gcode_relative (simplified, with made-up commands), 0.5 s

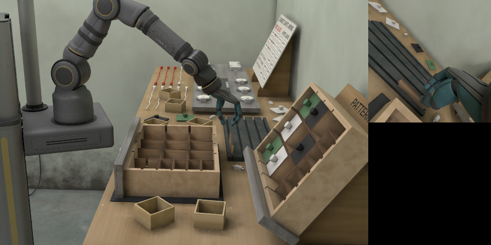R 507 -261 106, 0 0 -100, 94 -35 0, 16, tips 13 25 104, 18 53 105, 4 53 105. Base. Camera -85 -1601 593, 30 90 -32, 95 -31 1

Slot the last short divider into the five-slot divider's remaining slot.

G91 G1 X9.6 Y6.7 Z-43.2 A0.0 B0.0 C0.0 S16.6
